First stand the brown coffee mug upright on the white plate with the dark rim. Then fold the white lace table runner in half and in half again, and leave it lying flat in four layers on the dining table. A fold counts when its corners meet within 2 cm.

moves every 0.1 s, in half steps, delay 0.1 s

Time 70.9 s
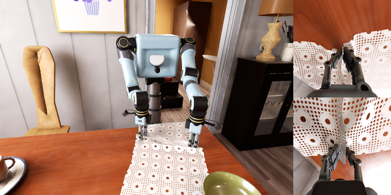C523 R492629420499600499474499403016e479593496 L558627401500600500468500405003e566558480

hold
R499508503
hold
R500508500502500499500
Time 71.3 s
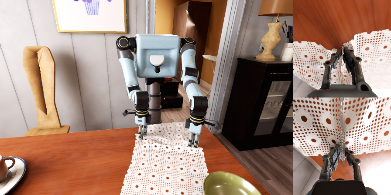C523 R492629420499600499474499403008e480593496 L558627401500600500468500405003e566558480

hold
hold
hold
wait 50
R503500496496498497500 L504494500497496504500
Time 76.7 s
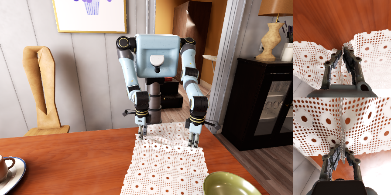C523 R492629420499600499474499403008e479593496 L558627401500600500468500405003e566558480

R506488490493494495500 L510486502495492507500
R512466480486490491495 L519474506491486514500
R515444472480486488500 L525460509487480518500
R519430468477482487500 L530448514483478520500
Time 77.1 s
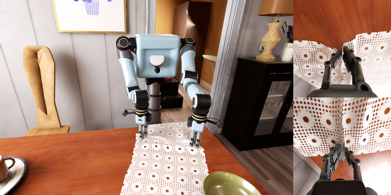C523 R493627418502600494478495403003e479593496 L560624401495600496474495404003e567565483

R519426468475480486500 L530440514481478519500
R519422468473478487500 L528430515477480516500
R517420468472478490500 L529422517475482513500
R521414471471480492500 L525414518474484511500
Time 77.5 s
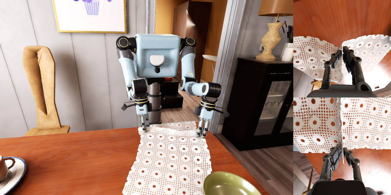C523 R497613412512597480489481402003e479592494 L565614404485597483489481403003e570578492

R523410475471480492500 L524410521473484509500
R520406478469478493500 L524406524471482506500
R518404482469478492500 L519404524471484504500
R516402487469482492500 L516400521468488503500
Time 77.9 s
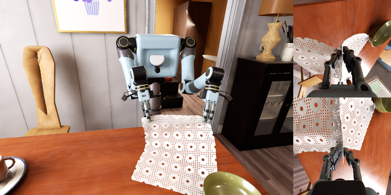C523 R502592405523589461504459409003e481590491 L572593409481589459504459409003e571584499

R513398491466486491500 L514398522467492501500
R509394495466490491500 L511394521466492500500
R505394502468490490500 L506392520466494500500
R503394505469492492500 L500390518470496498500
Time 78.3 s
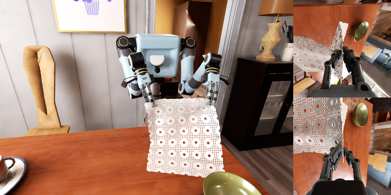C523 R505571404533576444511438422003e483587488 L575572413484576437511438422003e571586502

R501396506472494494500 L499392516471500497500
R499404507475496495500 L500402513474500498500
R499416507479498495500 L499416512478500498500
R498440505484498495500 L498440510486500498500
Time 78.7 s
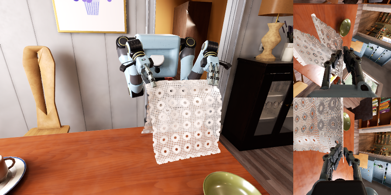C523 R505549405539562432511423437003e484583483 L575550417486561422511423437003e569583499

R500462504489498497500 L498462505490500498500
R499482503 L501482502
hold
R500500500
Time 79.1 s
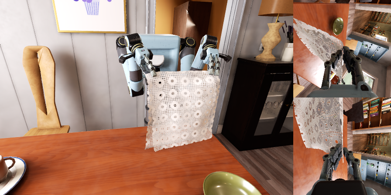C523 R505540406541555427510418444003e484581480 L574541418487556418510418443003e568581496

hold
hold
hold
hold
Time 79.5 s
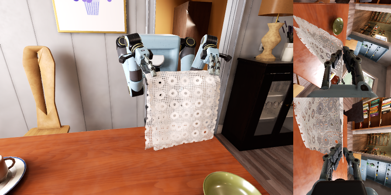C523 R505540406541555427510418444003e484581480 L575541418487555418510418443003e568581496

hold
hold
hold
hold
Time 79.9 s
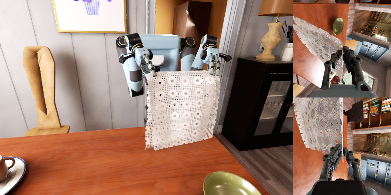C523 R505540406541555427510418444003e484581480 L575541418487555418510418443003e568581496

hold
hold
hold
hold
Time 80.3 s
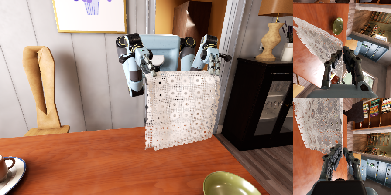C523 R505540406541555427510418443003e484581480 L575541418487555418510418443003e568581496

hold
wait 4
R498490501 L499490503497500499500
R498480501497500499500 L498480501496500500500
R500470500495500498500 L498468501496500500500
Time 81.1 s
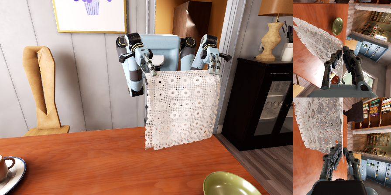C523 R505540406541555427510418444003e484581480 L575540418487555418510418444003e568581496

R501464502493500499500 L501464502495500498500
R501468502493500499500 L501468502495500498500
R499478503 L500480500496500500500
R500488500497500499500 L500490500
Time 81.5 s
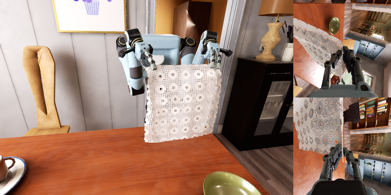C523 R505533406541552425510416447003e484578477 L575534418487552416509416447003e568578493

R500496500
hold
hold
hold
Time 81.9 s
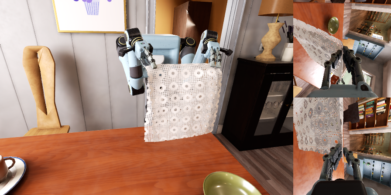C523 R505532406542551425509415448003e485577477 L575533418487551415509415448003e568577492

hold
hold
hold
hold
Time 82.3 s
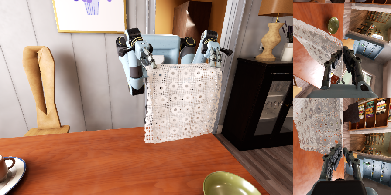C523 R505532406542551425509415448003e485577477 L575533418487551415509415448003e568577492

hold
hold
hold
hold
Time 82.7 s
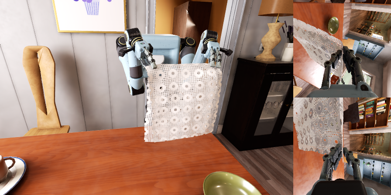C523 R505532406542551425509415448003e485577477 L575533418487551415509415448003e568577492

hold
hold
hold
hold
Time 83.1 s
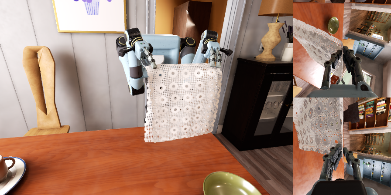C523 R505532406542551425509415448003e485577477 L575533418487551415509415448003e568577492

hold
hold
hold
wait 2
R507500458 L507498458
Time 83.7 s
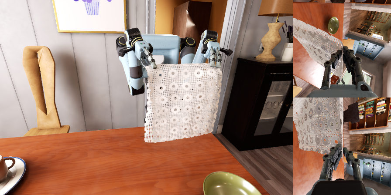C523 R505532406542551425509415448003e485577477 L575533418487551415509415448003e568577492

R512500428 L512498428
R503500476 L504502478
R492498545 L492500545
R495492525 L497494524
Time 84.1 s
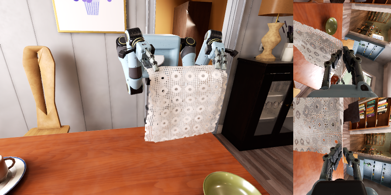C523 R507533397542552425510416447003e483575474 L576533410487552416509416447003e572575490

R508496462 L507494461
R505504475 L504506478
R492502538 L493504539
R495492525 L495492525497500499500
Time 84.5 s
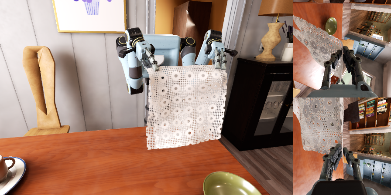C523 R507532397541552425510416447003e483575474 L576533409487552415509416447003e571575490

R507494465 L506492463
R504506478 L503506476
R492504545 L493504544
R486492568 L488492569
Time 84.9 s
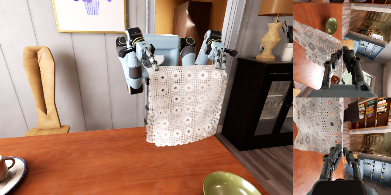C523 R507533397541552425510416447003e483575474 L576533410487552415509416447003e571575491

R493492535 L493492535
L501504497
hold
R499498503 L499498503
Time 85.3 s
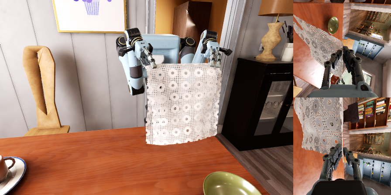C523 R505532406542551425509415448003e485577477 L574533418487551415509415448003e568578493

hold
L500498500
hold
L500498500
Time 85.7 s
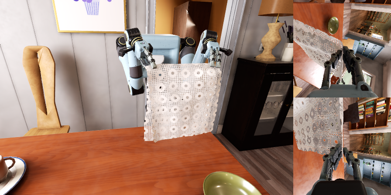C523 R505532406542551425509415448003e484577477 L574533418487551415509415448003e568577493

hold
hold
L501500502
hold
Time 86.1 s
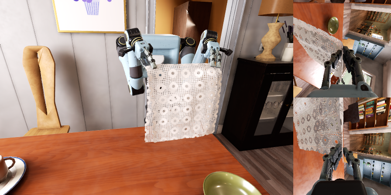C523 R505532406542551425509415448003e484577477 L574532418487551415509415448003e568577492

hold
hold
hold
hold
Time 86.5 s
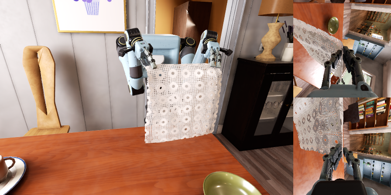C523 R505532406542551425509415448003e484577477 L574533418487551415509415448003e568577493

hold
hold
hold
hold
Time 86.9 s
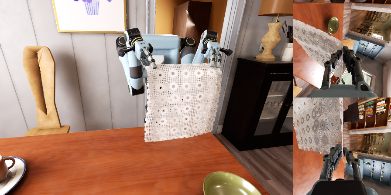C523 R505532406542551425509415448003e484577477 L574533418487551415509415448003e568577493

hold
hold
hold
hold
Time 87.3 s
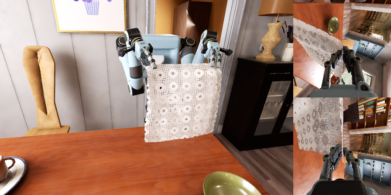C523 R505532406542551425509415448003e484577477 L575533418487551415509415448003e568577493

hold
hold
hold
hold
hold
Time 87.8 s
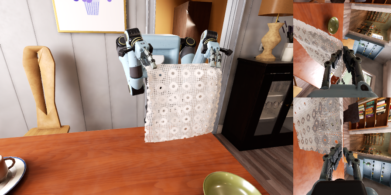C523 R505532406542551425509415448003e485577477 L575533418487551415509415448003e568577493

hold
hold
R502498486501502502500 L502498486502498499500
R508500467504504503500 L505500466504496498500
R513502437505504504500 L510502436505496497500
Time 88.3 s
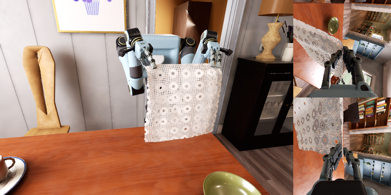C523 R505532405541551425509415448003e485577477 L575532417488551415509415447003e568577492

R517502415505506506500 L516504413507494496500
R520502400505508509500 L517502399509492495500
R522502394505510509500 L517502394509490495500
R522500394505510509500 L517502394508490494500
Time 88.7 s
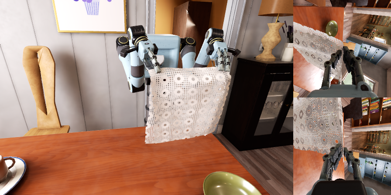C523 R508533388536557426511419443003e485569470 L577533400493557418509418443003e571570486

R519500398504510507500 L518502396508490494500
R519500407504508507500 L517500406507492496500
R515500420504508507500 L514500418505492497500
R511498443502506504500 L511498443503494496500
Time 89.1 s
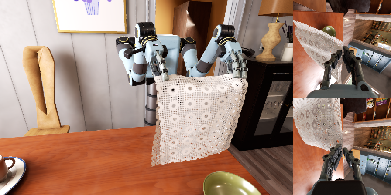C523 R512534366527562427511422438003e486555462 L581534378500563422510423437003e575556478

R506500468501504502500 L506498468501496497500
R500506496501502502500 L500506496500498500500
R498516517503500501500 L498516517503500501500
R493534539507500501500 L493536539507500501500
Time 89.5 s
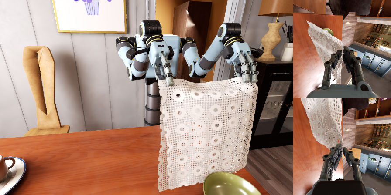C523 R514534358524564427511424436003e486548459 L582535370503565424511424436003e576549475

R488548556512500501500 L490550555510500502500
R485556566513498500500 L487558565511502503500
R485558571513496500500 L488556572510504506500
R487556574512494498500 L488556576509506509500
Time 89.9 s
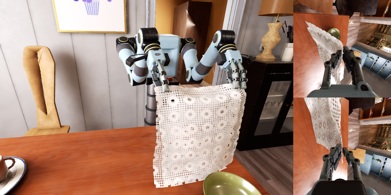C523 R512542366524568431512427432003e487559464 L581543379502568427512427432003e573559479

R486554577511494494500 L488556576509506509500
R485554575508494494500 L488556576506508508500
R484554574506494495500 L485556575503510510500
R486556573505492493500 L489558574501510511500
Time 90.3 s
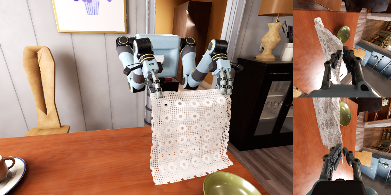C523 R509555384529572437512432428003e485573473 L578556396495572431513432428003e571573489

R488558572503494494500 L489558571501508511500
R487560570501494493500 L488560572498508510500
R487560570500492491500 L488560572496510509500
R486560568497492490500 L488562569494512510500
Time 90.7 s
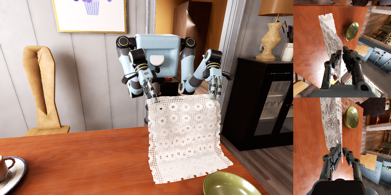C523 R507568399535571439513432428003e483586486 L576568411485571431513432428003e571587502

R487562565495492491500 L488562567492512511500
R488564565493492490500 L488564567491510509500
R487564565493492490500 L489564566489510506500
R486564564491494491500 L488566565487508505500
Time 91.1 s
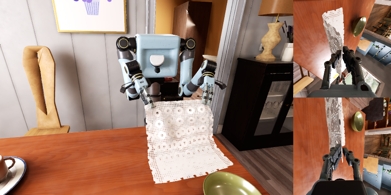C523 R504581413543567439512429431003e476598504 L573581425476565428512429431003e574599522

R488566560489494492500 L489568562487508505500
R488568560486496494500 L490568559486506503500
R487570558484498495500 L489568557484502499500
R489570557484498495500 L489570557483500498500
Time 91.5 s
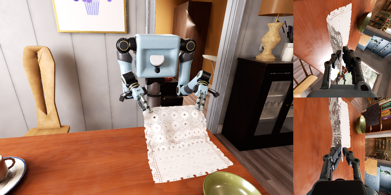C523 R502594426549559436511423437003e467605528 L571595438470557424511423438003e575605547

R490572555484498495500 L491572556483500498500
R489574553484500495500 L492574554485500497500
R489574553485500497500 L492574554485500497500
R490572555483500498500 L490570555483500498500
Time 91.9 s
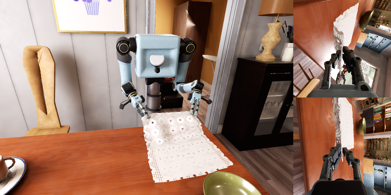C523 R500608436552551431510416446003e461604553 L569608448470549418510416446003e571604572

R491568556483500498500 L491566556483500498500
R489556557486502498500 L492556558487500497500
R489542553490502498500 L492544554490500498500
R492526540495500498500 L492528540
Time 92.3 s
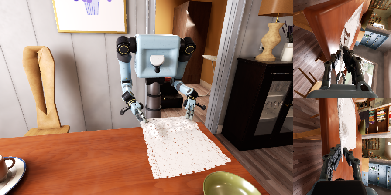C523 R498623449553540425508410457003e457599571 L567624461471539413508410457004e569599590

R496514527497500499500 L496516527497500499500
R497506513 L497504513
hold
R500500500500498500500
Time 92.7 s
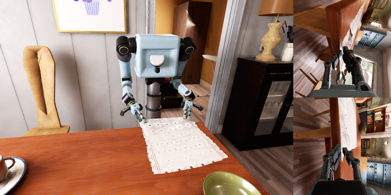C523 R497627455553538424507409460003e457595577 L566628468472537411507409460004e568595596

hold
hold
hold
L500500500500500500515
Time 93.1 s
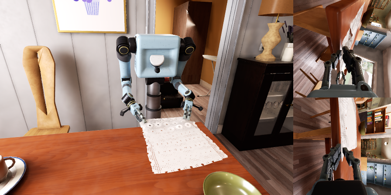C523 R497627455553538424507409460003e456595577 L566628468472537411507409460004e567595596

hold
hold
hold
L500500500500500500516
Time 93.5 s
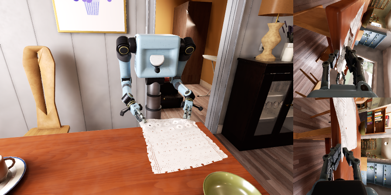C523 R497627455553538424507409460003e456595577 L566628468472537411507409460019e567595596

hold
hold
hold
L501498502
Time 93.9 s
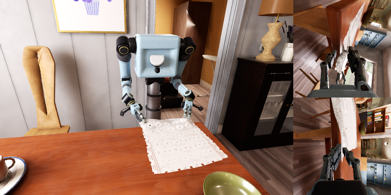C523 R497627455553538424507409460003e456595577 L566628468472537411507409460035e567595596

L507496505
L514494513
L527490526
L540486538
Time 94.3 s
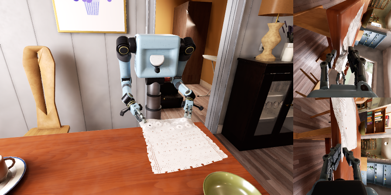C523 R497627455553538424507409460003e456595577 L567627468472537411507409460035e570595597

L547480539
L548470532502500499490
L545448508508502498500
L540430482516502496484
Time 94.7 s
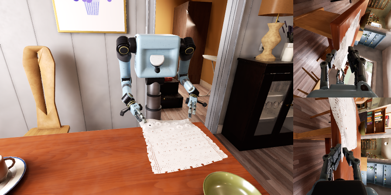C523 R497627455553537424507409460003e456595577 L576623476471537412507409459035e589589606

L534434449521500496500
L529452426522500495496
L524474407524502494500
L518492396526502493496
